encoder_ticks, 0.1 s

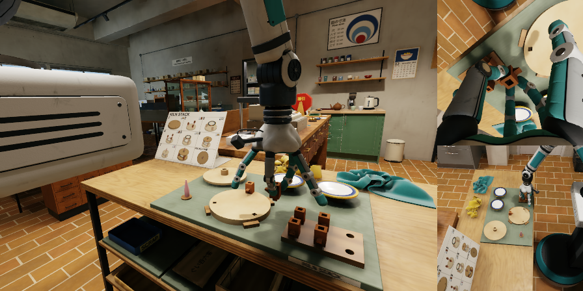R joints 19 34 121 0 25 -22, 472 -144 123, 0 0 -100, 100 4 0, 20, tips 0 -18 146, 90 -29 145, 10 14 146, -10 15 146, -98 -32 141. Torso joints 849. Base. Camera 40 -279 325, 81 54 -22, 55 -84 -4
2269,2435,3427,2052,2327,1796,20,0,-18,146,90,-29,145,10,14,146,-10,15,146,-98,-32,141,849,0,0,2048

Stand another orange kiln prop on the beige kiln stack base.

2245,2432,3432,2049,2327,1931,5,0,-4,138,90,-30,145,5,2,140,-6,4,140,-100,-32,140,849,0,0,2048
